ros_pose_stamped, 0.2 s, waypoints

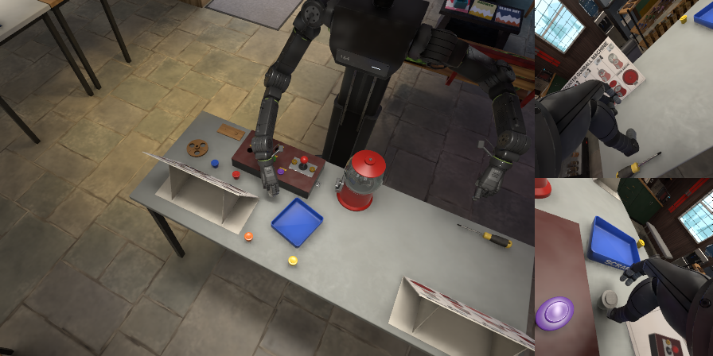R 502 -152 865, 2 2 -100, 70 71 3, 52, tips 13 7 104, 20 71 105, 5 72 105, -9 34 55, -18 33 50. L 295 532 1071, 0 -1 -100, -100 0 0, 33, tips 13 -8 92, 13 -70 93, 5 -37 62, -8 -34 55, -18 -33 50. Base. Camera 1159 176 2090, -47 -25 -84, -47 88 0
right_pose: {position: {x: 0.5024, y: -0.1516, z: 0.8645}, orientation: {x: 0.377, y: 0.926, z: 0.016, w: 0.007}}
right_gripper: {position: 0.0515}
right_thumb: {thumb_x: 0.0126, thumb_y: 0.0072, thumb_z: 0.1045}
right_index: {index_x: 0.0203, index_y: 0.0712, index_z: 0.1052}
right_middle: {middle_x: 0.0054, middle_y: 0.0715, middle_z: 0.1051}
right_ring: {ring_x: -0.0087, ring_y: 0.0335, ring_z: 0.0552}
right_little: {little_x: -0.0180, little_y: 0.0328, little_z: 0.0500}
left_pose: {position: {x: 0.2953, y: 0.5324, z: 1.0710}, orientation: {x: 0.706, y: -0.709, z: 0.001, w: 0.003}}
left_gripper: {position: 0.0330}
left_thumb: {thumb_x: 0.0126, thumb_y: -0.0081, thumb_z: 0.0920}
left_index: {index_x: 0.0125, index_y: -0.0704, index_z: 0.0925}
left_middle: {middle_x: 0.0047, middle_y: -0.0370, middle_z: 0.0621}
left_ring: {ring_x: -0.0082, ring_y: -0.0337, ring_z: 0.0553}
left_little: {little_x: -0.0181, little_y: -0.0329, little_z: 0.0503}
base: {forward: 0.0000, left: 0.0000, turn_left: 0.000}

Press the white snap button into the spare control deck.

right_pose: {position: {x: 0.5025, y: -0.1512, z: 0.8450}, orientation: {x: 0.378, y: 0.926, z: 0.016, w: 0.007}}
right_thumb: {thumb_x: 0.0127, thumb_y: 0.0074, thumb_z: 0.1044}
right_index: {index_x: 0.0202, index_y: 0.0714, index_z: 0.1052}
right_middle: {middle_x: 0.0054, middle_y: 0.0717, middle_z: 0.1051}
right_ring: {ring_x: -0.0088, ring_y: 0.0336, ring_z: 0.0552}
right_little: {little_x: -0.0177, little_y: 0.0328, little_z: 0.0501}
left_pose: {position: {x: 0.2953, y: 0.5324, z: 1.0709}, orientation: {x: 0.706, y: -0.709, z: 0.001, w: 0.003}}
left_gripper: {position: 0.0331}
left_thumb: {thumb_x: 0.0124, thumb_y: -0.0085, thumb_z: 0.0918}
left_index: {index_x: 0.0125, index_y: -0.0696, index_z: 0.0922}
left_middle: {middle_x: 0.0047, middle_y: -0.0370, middle_z: 0.0617}
left_ring: {ring_x: -0.0082, ring_y: -0.0338, ring_z: 0.0548}
left_little: {little_x: -0.0180, little_y: -0.0329, little_z: 0.0503}
base: {forward: -0.0001, left: -0.0001, turn_left: 0.000}
